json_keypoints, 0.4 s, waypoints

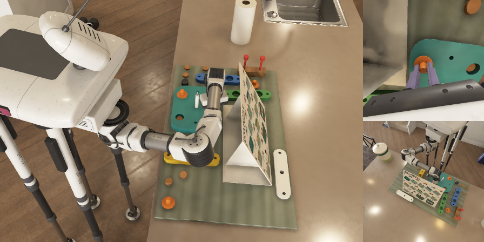R 545 305 69, 0 0 -100, -82 -57 0, 19. Base. Camera 742 -720 1226, -20 62 -76, 95 32 1
{"arm": {"points": [544.8, 304.8, 189.1, 561.3, 315.8, 69.2, 529.4, 293.9, 69.0]}, "base": [0.0, 0.0, 0.000]}

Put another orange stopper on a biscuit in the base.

{"arm": {"points": [545.7, 304.8, 181.9, 560.2, 313.9, 62.0, 532.1, 294.7, 61.9]}, "base": [0.3, -0.5, 0.000]}
